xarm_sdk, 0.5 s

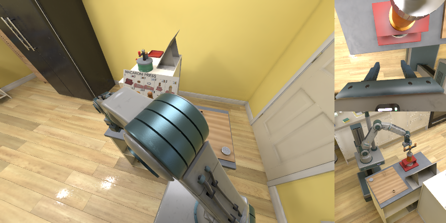R 204 518 948, 7 1 -100, 11 -99 0, 60. Camera -4 181 1464, 62 26 -74, 39 -92 0
arm.set_servo_cartesian([204.0, 517.6, 948.5, -179.9, -3.8, 6.2])
arm.set_gripper_position(463)

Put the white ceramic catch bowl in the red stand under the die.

finish()
